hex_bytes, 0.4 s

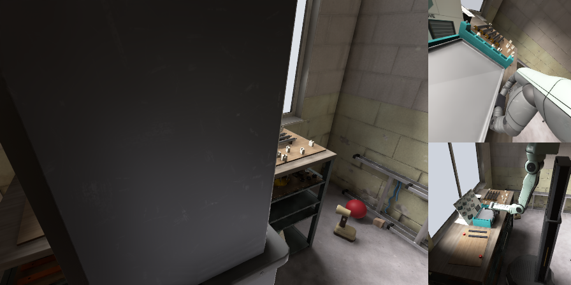R -69 573 853, 2 100 1, 92 -3 38, 16, tips 22 31 129, 23 79 130, 8 54 76, -14 52 68. Base. Camera 633, 0 44 90, 100 1 0

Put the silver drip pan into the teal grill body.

8438087EB800800800FCF800800800800800800800800800800800800800800800
